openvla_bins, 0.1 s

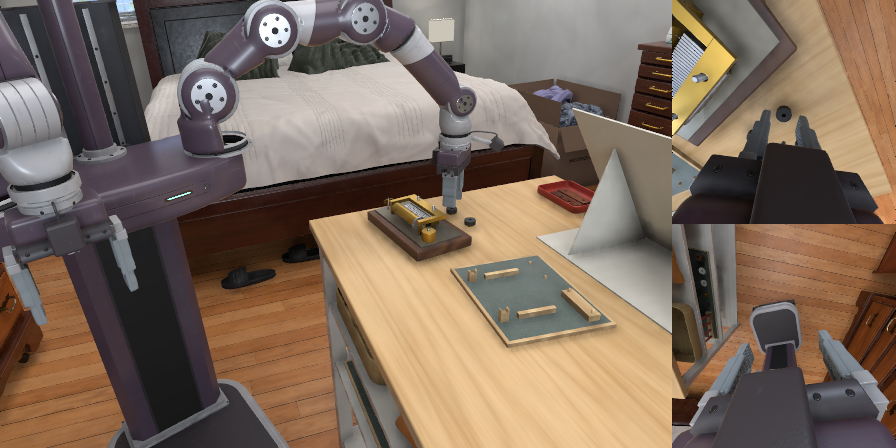R -308 87 589, 7 89 45, -81 31 -49, 94. L 269 -61 1102, 7 89 45, 49 -42 76, 37. Base. Camera 505, -7 -89 -45

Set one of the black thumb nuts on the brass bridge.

128 128 128 128 128 128 255 128 133 131 128 128 128 102 128 128 128
